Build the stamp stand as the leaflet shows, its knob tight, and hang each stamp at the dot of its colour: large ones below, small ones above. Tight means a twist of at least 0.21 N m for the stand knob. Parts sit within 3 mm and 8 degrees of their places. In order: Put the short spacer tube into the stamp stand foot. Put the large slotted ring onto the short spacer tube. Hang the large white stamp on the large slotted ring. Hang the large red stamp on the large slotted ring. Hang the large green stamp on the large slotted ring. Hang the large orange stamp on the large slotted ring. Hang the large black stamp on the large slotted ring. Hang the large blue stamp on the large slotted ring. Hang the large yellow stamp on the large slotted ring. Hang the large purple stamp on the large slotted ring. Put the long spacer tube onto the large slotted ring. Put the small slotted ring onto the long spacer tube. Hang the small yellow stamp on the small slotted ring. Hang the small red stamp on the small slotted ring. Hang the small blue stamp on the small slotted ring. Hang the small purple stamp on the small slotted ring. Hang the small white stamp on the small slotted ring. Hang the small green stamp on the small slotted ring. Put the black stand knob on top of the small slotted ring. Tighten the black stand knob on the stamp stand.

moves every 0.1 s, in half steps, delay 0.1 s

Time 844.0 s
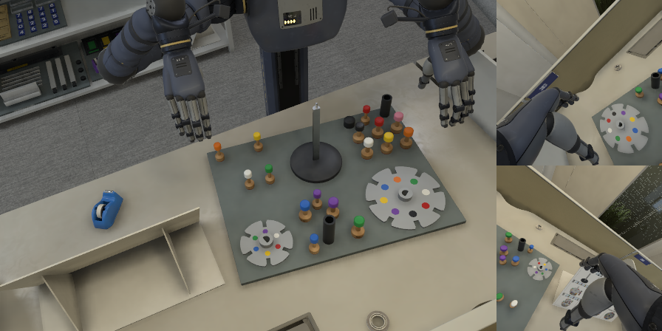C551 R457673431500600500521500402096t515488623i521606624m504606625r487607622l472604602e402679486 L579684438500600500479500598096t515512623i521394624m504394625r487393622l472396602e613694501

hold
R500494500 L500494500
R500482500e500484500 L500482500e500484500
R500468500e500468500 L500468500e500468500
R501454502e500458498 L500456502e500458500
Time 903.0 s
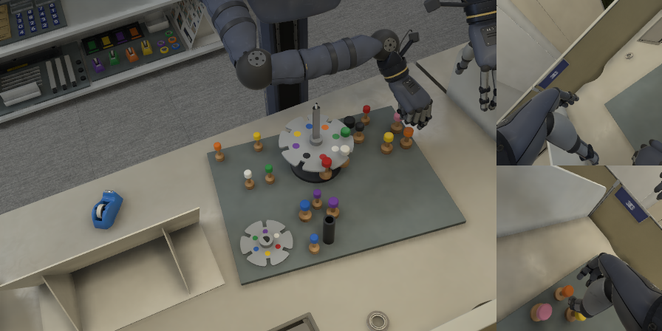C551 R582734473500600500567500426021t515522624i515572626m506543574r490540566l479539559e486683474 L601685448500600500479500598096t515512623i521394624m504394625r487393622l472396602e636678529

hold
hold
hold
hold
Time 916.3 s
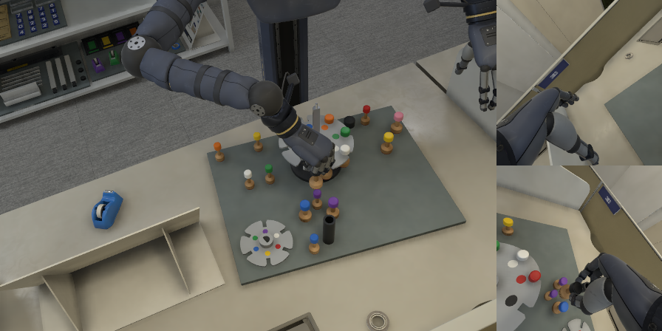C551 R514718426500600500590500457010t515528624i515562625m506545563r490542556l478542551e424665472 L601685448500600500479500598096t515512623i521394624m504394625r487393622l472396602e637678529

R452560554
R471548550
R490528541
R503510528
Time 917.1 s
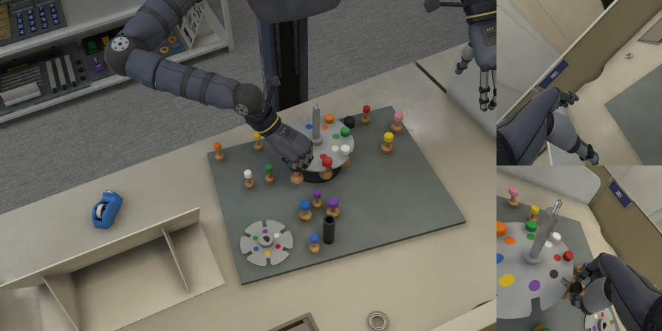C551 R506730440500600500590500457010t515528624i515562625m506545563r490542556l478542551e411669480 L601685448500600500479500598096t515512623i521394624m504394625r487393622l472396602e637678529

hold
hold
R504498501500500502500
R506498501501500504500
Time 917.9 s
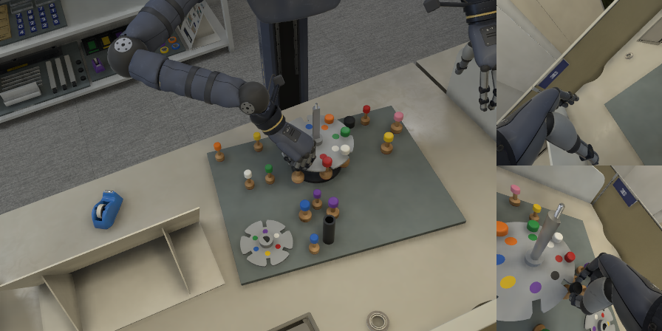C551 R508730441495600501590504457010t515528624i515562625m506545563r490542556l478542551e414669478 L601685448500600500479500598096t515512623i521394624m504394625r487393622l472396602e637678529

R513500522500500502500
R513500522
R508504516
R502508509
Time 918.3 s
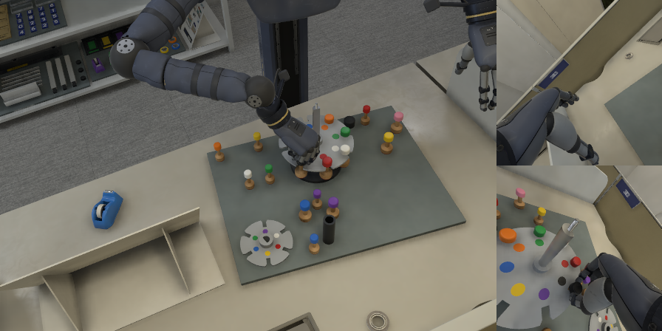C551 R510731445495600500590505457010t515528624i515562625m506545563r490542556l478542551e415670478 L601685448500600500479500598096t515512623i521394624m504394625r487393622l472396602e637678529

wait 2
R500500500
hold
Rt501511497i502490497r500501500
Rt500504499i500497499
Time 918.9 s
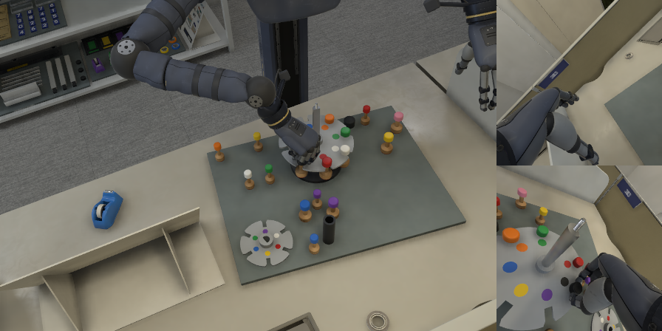C551 R510731446495600500590505457010t515528624i515562625m506545563r490542556l478542551e415670478 L601685448500600500479500598096t515512623i521394624m504394625r487393622l472396602e637678529

Rt500499500i500501500r500499500
Rt500498500i500502500r500499500
Rt500497500i500503500
Rt500496500i500504500
Rt500495500i500507500m500498503r500500503l500499503
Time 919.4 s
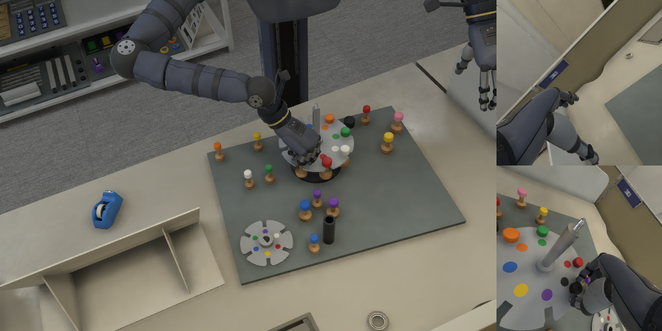C551 R510731446495600500590505457015t515525624i515566625m506545563r490542556l478541551e415670478 L601685448500600500479500598096t515512623i521394624m504394625r487393622l472396602e637678529

Rt500497500m500498507r500499503
Rm500499509r500499507l501498506
Rr500500504l501499503
R500496500m500501504r500500503
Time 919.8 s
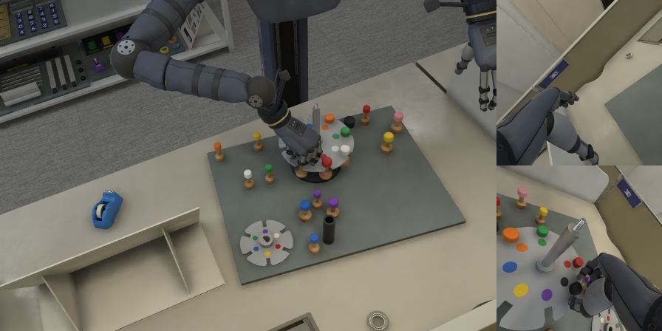C551 R510731446495600500590505457021t515522624i515572625m506543571r490541561l478539556e415670478 L601685448500600500479500598096t515512623i521394624m504394625r487393622l472396602e637678529

R500478500r500500502l500500502
R497462495500498500500m500500502r500500502
R487472468500486498500r500500502
R480490439501474496500r500500502l501500502
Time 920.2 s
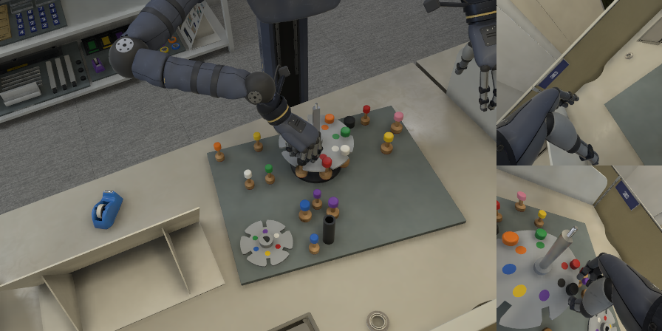C551 R510726444495600500591505459021t515521624i515572626m506543574r490541564l478539558e414668478 L601685448500600500479500598096t515512623i521394624m504394625r487393622l472396602e637678529

R486504422501468494500
R498514417501464494500
R507524421499466496500e559518471
R513528431499470496500
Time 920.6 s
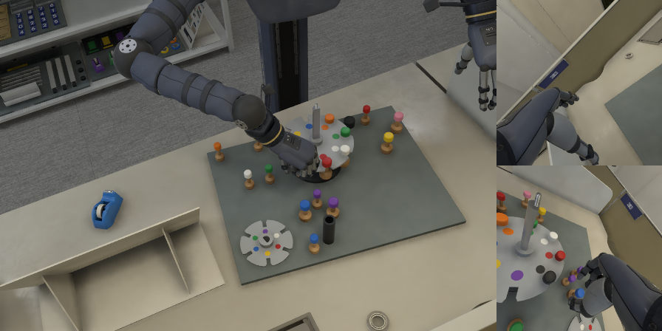C551 R507728427499600501598501483021t515521624i515572626m506543574r490541566l479539559e422670474 L601685448500600500479500598096t515512623i521394624m504394625r487393622l472396602e637678529

R511530457499480498500
R505530481
R500522494498498500500
R498512500
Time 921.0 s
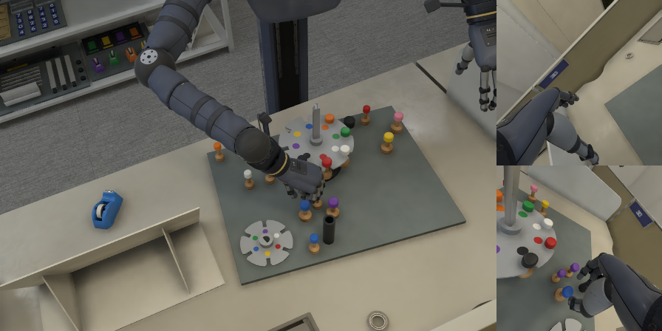C551 R509734419500600500600500495021t515521624i515572626m506543574r490541566l479539559e429674472 L601685448500600500479500598096t515512623i521394624m504394625r487393622l472396602e637678529

hold
hold
R500516500
R500530500
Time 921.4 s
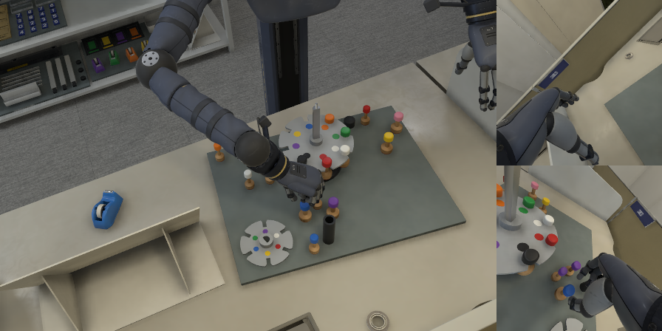C551 R509735419500600500600500495021t515521624i515572626m506543574r490541566l479539559e429675472 L601685448500600500479500598096t515512623i521394624m504394625r487393622l472396602e637678529

R500530500
R500522500
R500514500
R500508502
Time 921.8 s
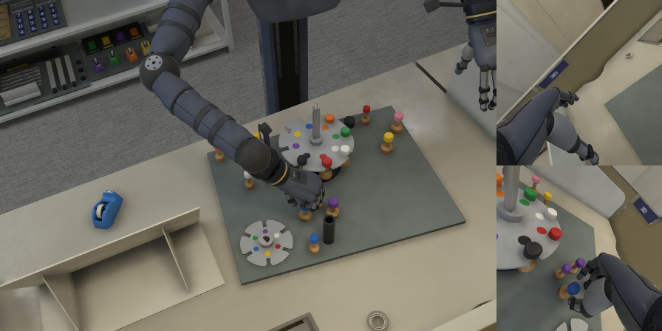C551 R509741419500600500600500495021t515521624i515572626m506543574r490541566l479539559e430678472 L601685448500600500479500598096t515512623i521394624m504394625r487393622l472396602e637678529

R500504502
hold
hold
hold
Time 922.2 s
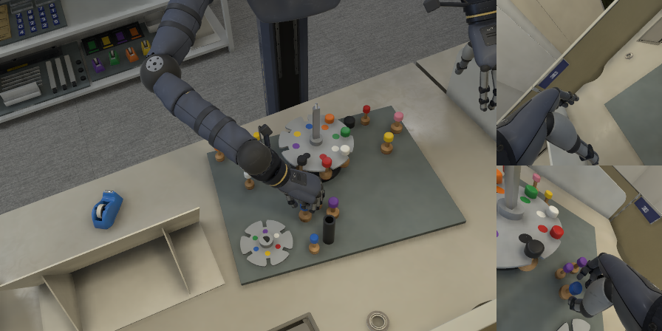C551 R509742419500600500600500495021t515521624i515572626m506543574r490541566l479539559e431678472 L601685448500600500479500598096t515512623i521394624m504394625r487393622l472396602e637678529

Rt501504500i500495500
hold
Rt500504500i499495500
Rt500503500i500495500
Rt500503500i500494500
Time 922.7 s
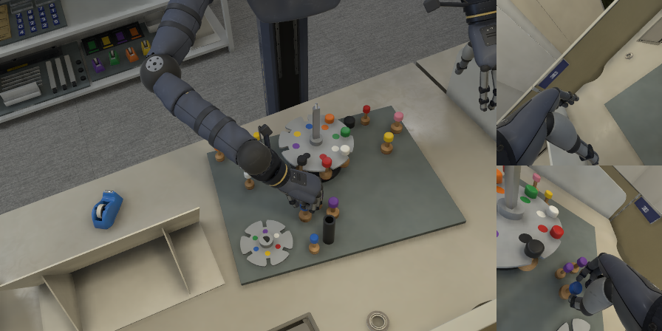C551 R509742419500600500600500495014t515526624i515567626m506543574r490541566l479539559e431678472 L601685448500600500479500598096t515512623i521394624m504394625r487393622l472396602e637678529

Rt500503500i501494500
Rt500499500i500498499
Rt500505499i500494498m500500499
Rt501511497i501489496m500500497r500500497l500500497
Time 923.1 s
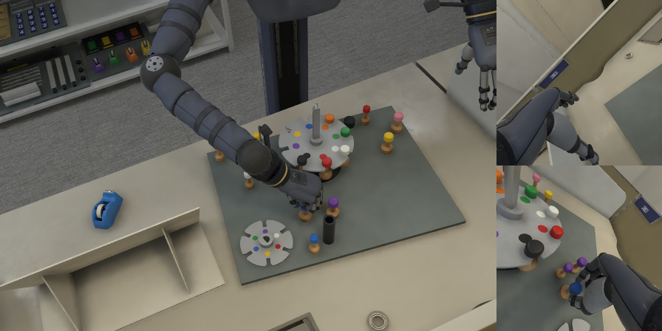C551 R509742419500600500600500495012t515526624i515563625m506543574r490541566l479539559e431678472 L601685448500600500479500598096t515512623i521394624m504394625r487393622l472396602e637678529

Rt501515496i502487496
R494488500m500500497r500500497l501500497
R485466502500498500500i502487496m500500497r500500497l501501498
R464448503500494500500m500500497l501501498
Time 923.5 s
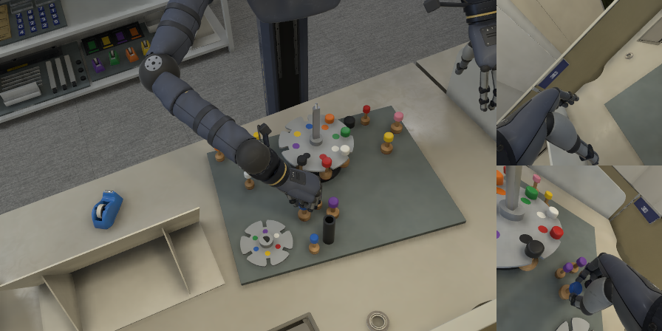C551 R508739420500600500600500495010t515528624i515562625m507543570r490541562l479540556e429677473 L601685448500600500479500598096t515512623i521394624m504394625r487393622l472396602e637678529

R438438507500490500500m500500497r500500497l500500498e452462509
R419436517500486500500m500500497l500500498e437462519
R416442531500484500500m500500497r500501497l500500498
R420452550502484500500
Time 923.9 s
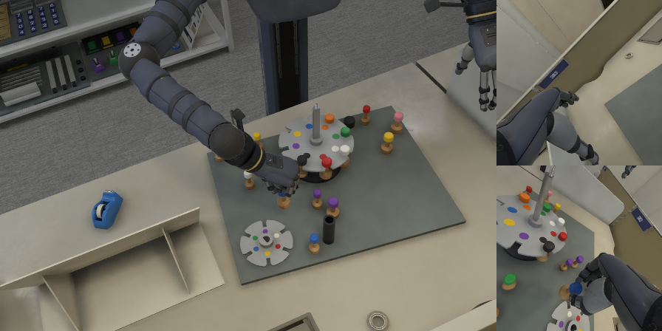C551 R492726423500600499600500505010t515528624i515562625m507544567r490541559l479540553e416670477 L601685448500600500479500598096t515512623i521394624m504394625r487393622l472396602e637678529

R425464568502484500500m500500497r500501498l500501498
R436480583502484500500
R444492593500484500500m500501498r500501498
R453498599502484500500e437482563
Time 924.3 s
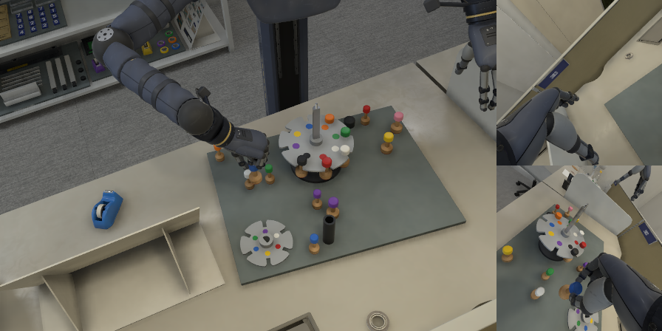C551 R479721438500600499599500515010t515528624i515562625m507544564r490542557l478541552e403667486 L601685448500600500479500598096t515512623i521394624m504394625r487393622l472396602e637678529

R460500603502486500500e443480564
R471502606502486500500e452482560
R487502608502484500500e462484552
R506500607502484500500
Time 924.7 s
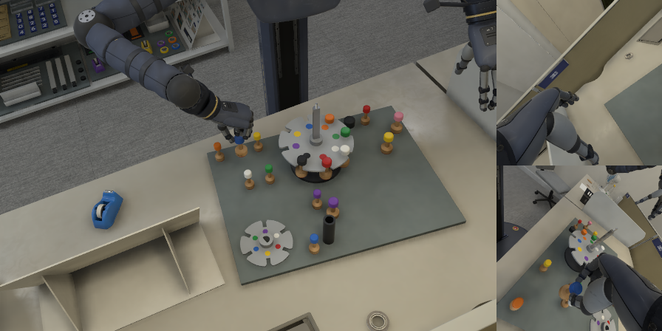C551 R471720464500600499596500528011t515528624i515562625m507545563r490542556l478541551e389662503 L601685448500600500479500598096t515512623i521394624m504394625r487393622l472396602e637678529

R523502607502484500500
R536502604502486500500
R545500600502486499500
R555504592502484499500
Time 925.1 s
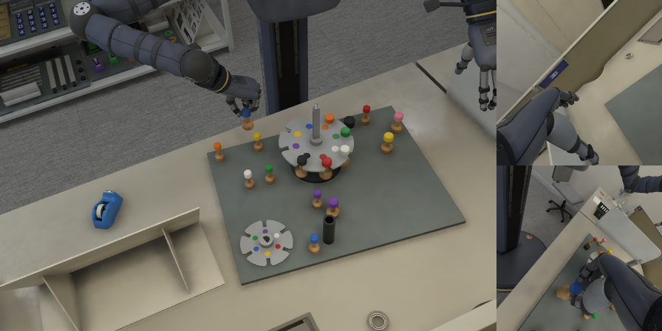C551 R477721484499600499593501537011t515528624i515562625m507545563r490542556l478541551e387662507 L601685448500600500479500598096t515512623i521394624m504394625r487393622l472396602e637677529

R569510577502482500500
R585518548500482500500e561538422
R598524514500484498500e582542409
R598528487500486498500e594542414
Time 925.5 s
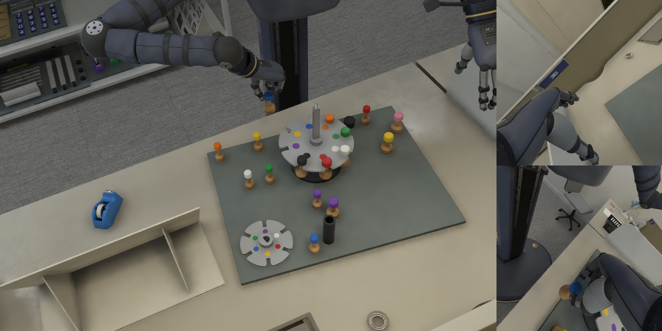C551 R494724498500600500587501549011t515528624i515562625m507545563r490542556l478541551e394668497 L601685448500600500479500598096t515512623i521394624m504394625r487393622l472396602e637677529

R589528473500486500500
R568522467500490500500
R543512469
R520504476500498498500
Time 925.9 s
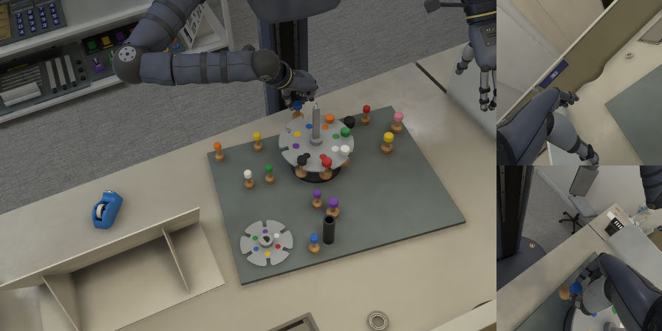C551 R512729491499600500583500556011t515528624i515562625m507545563r490542556l478541551e415676479 L601685448500600500479500598096t515512623i521394624m504394625r487393622l472396602e637678529

R506500485
R500500492
hold
R500500500498500500500
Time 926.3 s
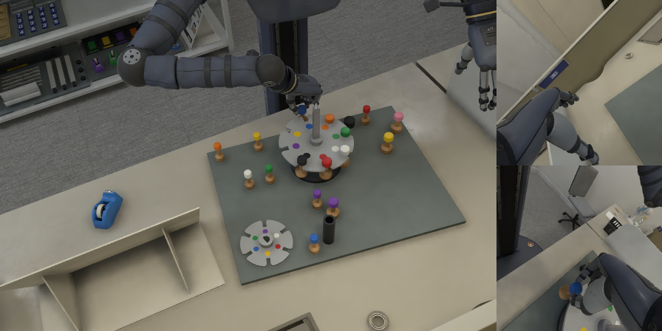C551 R513730488500600500582500557011t515528624i515562625m507545563r490542556l478541551e416677479 L601685448500600500479500598096t515512623i521394624m504394625r487393622l472396602e637678529

hold
R500500500
R500500498
R502500499501500502500
R505500497503500505500
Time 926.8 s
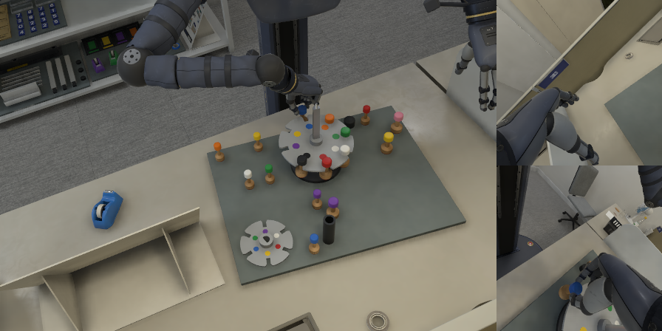C551 R513730488500600500582500557011t515528624i515562625m507545563r490542556l478541551e417677479 L601685448500600500479500598096t515512623i521394624m504394625r487393622l472396602e637678529

R507500496503500505500
R506500491503500505500
R504500483
R505500479
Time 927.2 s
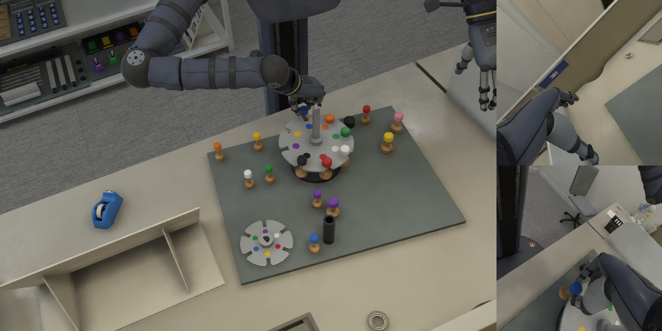C551 R514730487496600502582502557011t515528624i515562625m507545563r490542556l478541551e420677477 L601685448500600500479500598096t515512623i521394624m504394625r487393622l472396602e637678529

R506500477
R504502483
R502506490
R500508498
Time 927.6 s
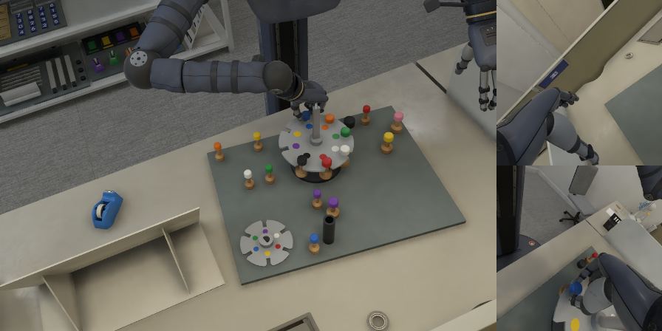C551 R515730483496600502582502557011t515528624i515562625m507545563r490542556l478541551e421677476 L601685448500600500479500598096t515512623i521394624m504394625r487393622l472396602e637678529

R500504500
hold
hold
Rt501507498i501494498
Rt499500500i500499500
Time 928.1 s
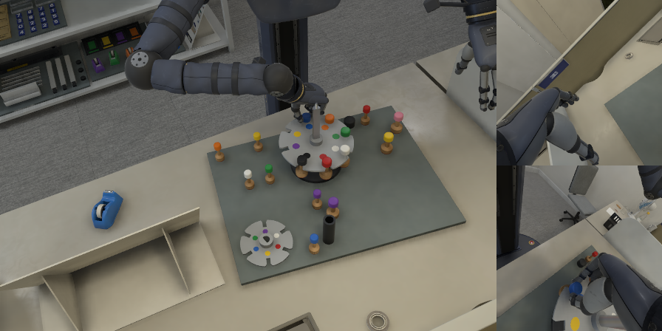C551 R515731482496600502582502557011t515528624i515563625m507545563r490542556l478541551e421677476 L601685448500600500479500598096t515512623i521394624m504394625r487393622l472396602e637678529

Rt500498500i500501500
Rt500497500i500503500
Rt500497500i500504500
Rt500495500i500507500m500500502r500499502l500499502
Rt500497500m500500506r500497503l501498503
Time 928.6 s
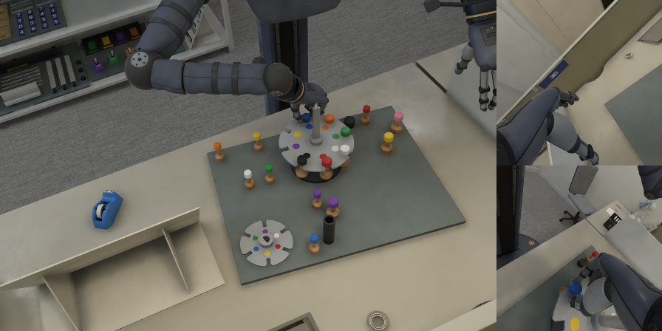C551 R515731482496600502582502557017t515524624i515567625m507545563r490542556l478541551e421677476 L601685448500600500479500598096t515512623i521394624m504394625r487393622l472396602e637678529

Ri500504500m500498507r500499506l500499505
Rm499499507r500499504
Rm499500505r500500503l500500502
R500490500r500500502l500500502
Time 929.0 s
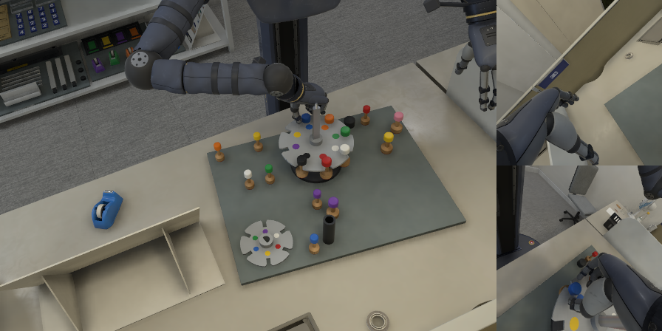C551 R515731482496600502582502557021t515522624i515572625m507543571r490540562l478540556e421677476 L601685448500600500479500598096t515512623i521394624m504394625r487393622l472396602e637678529

R500470500r500500502
R502456500500508500500m500500501r500500502
R509452498500518500500r500500502l501500502
R519460497498526500500r500500502e500476494
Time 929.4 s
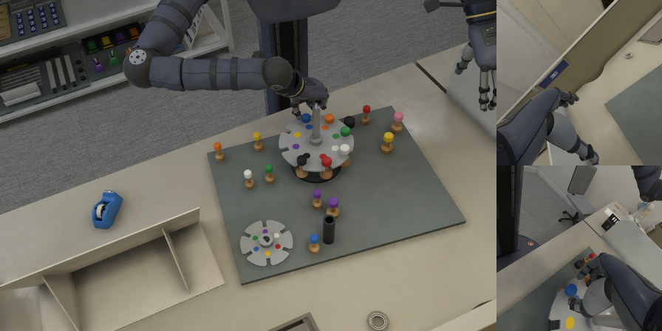C551 R515725482496600502584502555021t515521624i515572625m506543573r490540564l478540558e421675476 L601685448500600500479500598096t515512623i521394624m504394625r487393622l472396602e637678529

R535478492498532500500e509484490
R546494489498536500500e524498487
R555506487500536500500e535504484
R559510486499536498500
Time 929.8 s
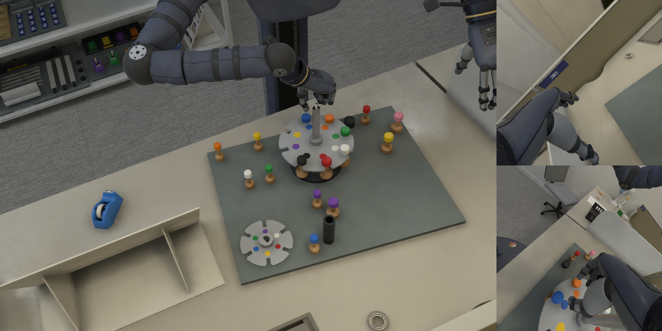C551 R522720480497600502594502534021t515521624i515572625m506543574r490540566l479539559e423672474 L601685448500600500479500598096t515512623i521394624m504394625r487393622l472396602e637678529

R561512486499536498500
R561514488499534498500
R561514486498534500500
R561512486498536500500
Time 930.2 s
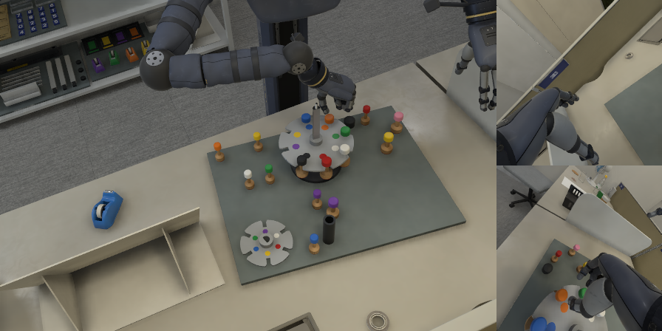C551 R537723477498600502600502504021t515521624i515572625m506543574r490540566l479539559e436675469 L601685448500600500479500598096t515512623i521394624m504394625r487393622l472396602e637678529

R561512486498536500500
R561514486498536500500
R561514486496536499500
R561512486497536497500
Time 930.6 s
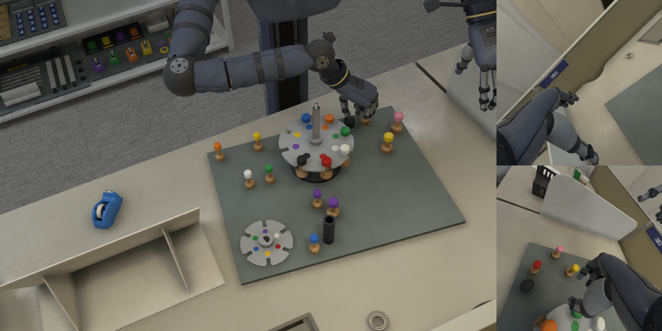C551 R551726474499600502597502477021t515521624i515572625m506543574r490540566l479539559e450680468 L601685448500600500479500598096t515512623i521394624m504394625r487393622l472396602e637678529

R561512486499536498500
R557516485498534500500
R552520488498530500500e560518509
R539524493498522500500e545514509
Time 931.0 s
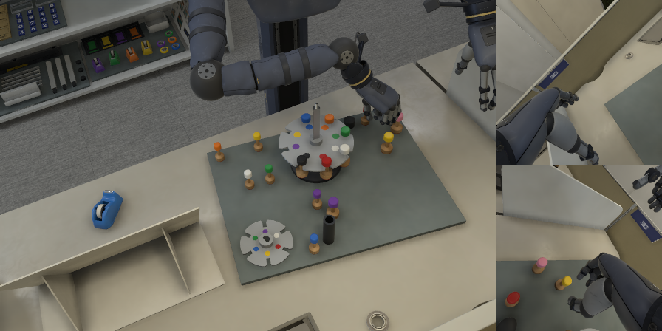C551 R563729471500600501589501455021t515521624i515572625m506543574r490540566l479539559e461683469 L601685448500600500479500598096t515512623i521394624m504394625r487393622l472396602e637678529

R519528497498512500500e523514508
R505524497
R500516500
R500508500
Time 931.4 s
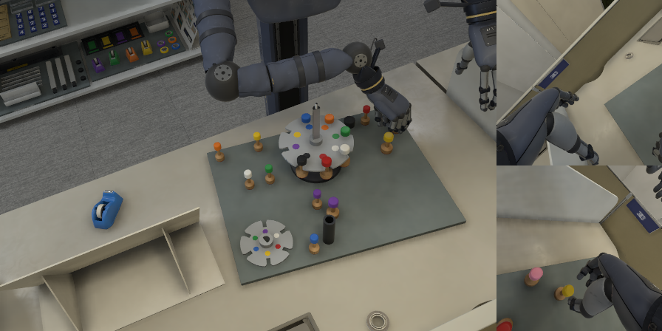C551 R568735469500600500584500446021t515521624i515572625m506543574r490540566l479539559e467687471 L601685448500600500479500598096t515512623i521394624m504394625r487393622l472396602e637678529

hold
hold
hold
hold
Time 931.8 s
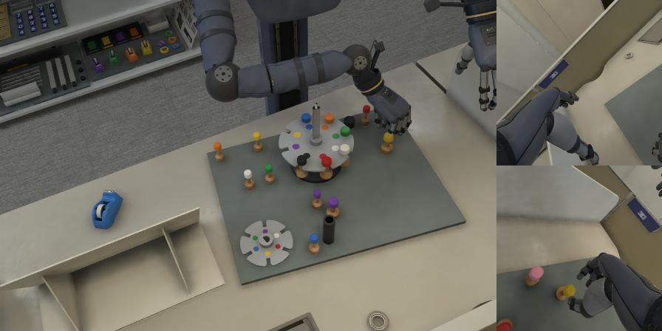C551 R568735469500600500584500446021t515521624i515572625m506543574r490540566l479539559e467687471 L601685448500600500479500598096t515512623i521394624m504394625r487393622l472396602e637678529

R498514500
R498528500500502500500
R498530501
R500522502
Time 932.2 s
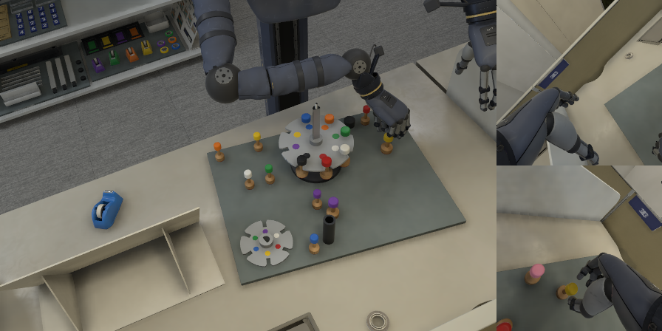C551 R568739469500600500584500445021t515521624i515572625m506543574r490540566l479539559e467689472 L601685448500600500479500598096t515512623i521394624m504394625r487393622l472396602e637678529

R500514500
R500508500
hold
hold
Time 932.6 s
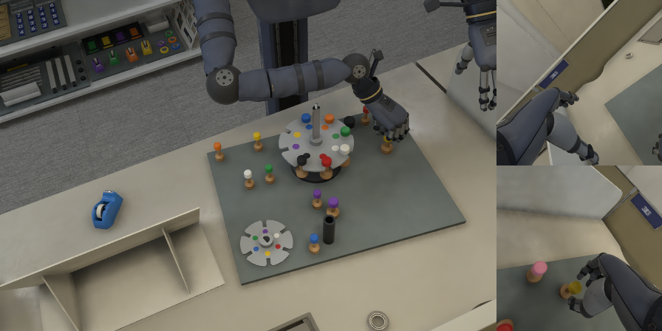C551 R568742469500600500584500445021t515521624i515572625m506543574r490540566l479539559e467690473 L601685448500600500479500598096t515512623i521394624m504394625r487393622l472396602e637678529

hold
Rt500504500i500496500
hold
Ri500495500
Rt500503500i500495500
Ri500495500
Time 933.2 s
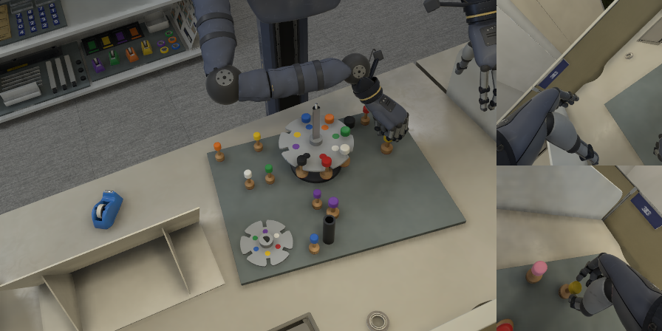C551 R568742469500600500584500445015t515525624i515568625m506543574r490540566l479539559e467691473 L601685448500600500479500598096t515512623i521394624m504394625r487393622l472396602e637678529

Rt500503500i500495500
Rt500503500i500495500
Rt500499500i500498499
Rt501505499i501494498m500500499r500500499l500500499
Rt501511497i501489496m500500497r500500497l500500497
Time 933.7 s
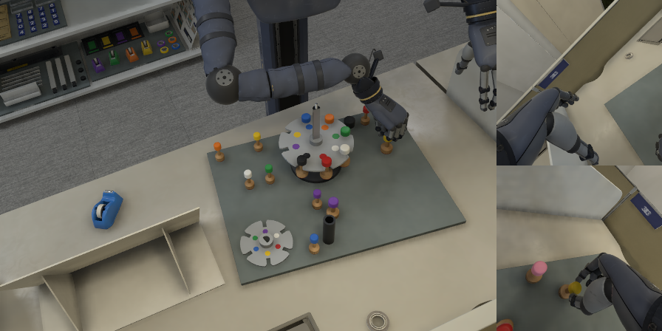C551 R568742469500600500584500445012t515526624i516564625m506543574r490540566l479539559e467690473 L601685448500600500479500598096t515512623i521394624m504394625r487393622l472396602e637678529

Rt501515496i501488496
Ri502488496m500500497r500500497l501500497
R497492505500498498500m500500497r500500497l501501498
R488474514500494500500m500500497l501501498
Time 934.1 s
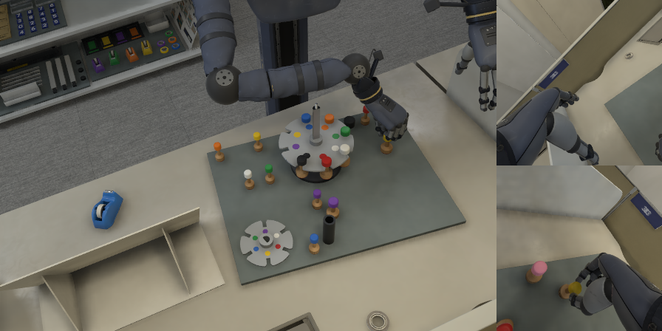C551 R568742469500600500584500445010t515528624i516562625m506544570r491540562l479540556e466690472 L601685448500600500479500598096t515512623i521394624m504394625r487393622l472396602e637678529

R470464528500486500500m500500497r500500497l500500498
R449464547500478500500e450478487
R435464562500470500500t502513497m500500497r499500497l500500498e437476488
R430466567500468500500e436476492
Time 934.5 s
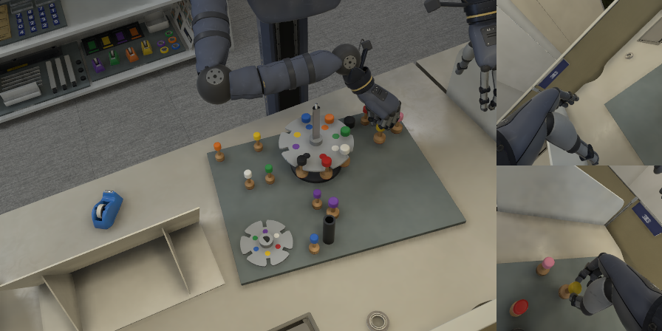C551 R560734477501600500590499457010t514528624i516563625m506544567r491540559l479540554e456686470 L601685448500600500479500598096t515512623i521394624m504394625r487393622l472396602e637678529

R429466569500468500500m500500497r500501498l500501498
R429466569501466502500
R426468564501466502500
R420470556502468500500m500501499r499502499l500501499
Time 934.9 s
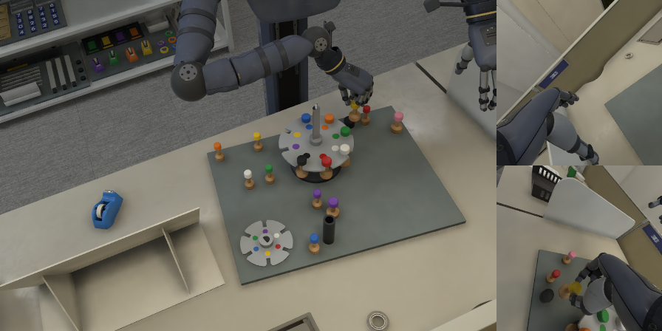C551 R546728491501600499597499477010t515528624i516563625m506544564r490541557l479541552e446682470 L601685448500600500479500598096t515512623i521394624m504394625r487393622l472396602e637678529

R412476546502470500500
R403482532501474502500
R400488514501478502500e393454533
R399494502502480500500
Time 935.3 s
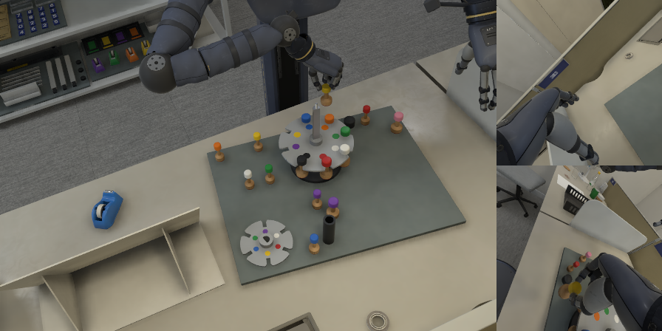C551 R527722501500600499600500499011t515528624i516563625m506545563r490542556l478542551e428676473 L601685448500600500479500598096t515512623i521394624m504394625r487393622l472396602e637678529

R401500486500482500500
R402508470500484500500
R415516452502486500500
R432526434501488502500
